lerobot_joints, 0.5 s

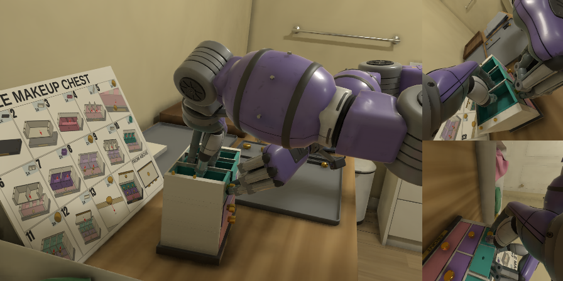R joints 116 9 -93 87 32 -38 -7, 620 181 134, 83 6 -56, -7 100 1, 3, tips 17 33 124, 17 56 125, 7 45 62, -10 43 56. L joints 117 24 -68 38 105 -80 -77, 683 157 135, 14 1 -99, -8 100 0, 3, tips 11 -37 123, 22 -55 125, 3 -55 125, -13 -56 121. Torso joints 333. Base. Camera 499 814 426, 24 -92 -32, -95 -28 9
{"right_j1.pos": 116.2, "right_j2.pos": 8.6, "right_j3.pos": -93.3, "right_j4.pos": 87.1, "right_j5.pos": 32.0, "right_j6.pos": -37.8, "right_j7.pos": -7.0, "right_grip.pos": 3, "right_thumb_x.pos": 16.9, "right_thumb_y.pos": 32.6, "right_thumb_z.pos": 123.9, "right_index_x.pos": 16.6, "right_index_y.pos": 55.6, "right_index_z.pos": 125.2, "right_middle_x.pos": 6.5, "right_middle_y.pos": 45.0, "right_middle_z.pos": 62.3, "right_ring_x.pos": -9.9, "right_ring_y.pos": 43.5, "right_ring_z.pos": 55.7, "left_j1.pos": 117.1, "left_j2.pos": 23.7, "left_j3.pos": -67.7, "left_j4.pos": 37.9, "left_j5.pos": 104.8, "left_j6.pos": -80.4, "left_j7.pos": -76.6, "left_grip.pos": 3, "left_thumb_x.pos": 10.9, "left_thumb_y.pos": -36.8, "left_thumb_z.pos": 123.3, "left_index_x.pos": 21.5, "left_index_y.pos": -54.8, "left_index_z.pos": 125.0, "left_middle_x.pos": 3.3, "left_middle_y.pos": -55.4, "left_middle_z.pos": 125.1, "left_ring_x.pos": -12.8, "left_ring_y.pos": -56.1, "left_ring_z.pos": 121.3, "t1.pos": 332.9, "forward.pos": 0.0, "left.pos": 0.0, "turn_left.pos": 0.0}

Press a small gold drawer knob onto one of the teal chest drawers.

{"right_j1.pos": 117.2, "right_j2.pos": 8.5, "right_j3.pos": -94.3, "right_j4.pos": 86.5, "right_j5.pos": 31.5, "right_j6.pos": -37.1, "right_j7.pos": -5.7, "right_grip.pos": 0, "right_thumb_x.pos": 18.3, "right_thumb_y.pos": 56.3, "right_thumb_z.pos": 114.8, "right_index_x.pos": 20.7, "right_index_y.pos": 32.3, "right_index_z.pos": 114.5, "right_middle_x.pos": 6.5, "right_middle_y.pos": 44.5, "right_middle_z.pos": 62.9, "right_ring_x.pos": -9.9, "right_ring_y.pos": 43.1, "right_ring_z.pos": 55.7, "left_j1.pos": 117.6, "left_j2.pos": 21.9, "left_j3.pos": -67.8, "left_j4.pos": 34.1, "left_j5.pos": 104.8, "left_j6.pos": -81.7, "left_j7.pos": -78.4, "left_grip.pos": 0, "left_thumb_x.pos": 18.2, "left_thumb_y.pos": -58.8, "left_thumb_z.pos": 114.9, "left_index_x.pos": 20.4, "left_index_y.pos": -42.6, "left_index_z.pos": 119.9, "left_middle_x.pos": 4.2, "left_middle_y.pos": -47.3, "left_middle_z.pos": 121.9, "left_ring_x.pos": -12.5, "left_ring_y.pos": -53.0, "left_ring_z.pos": 120.2, "t1.pos": 330.8, "forward.pos": 0.2, "left.pos": -0.1, "turn_left.pos": 0.0}
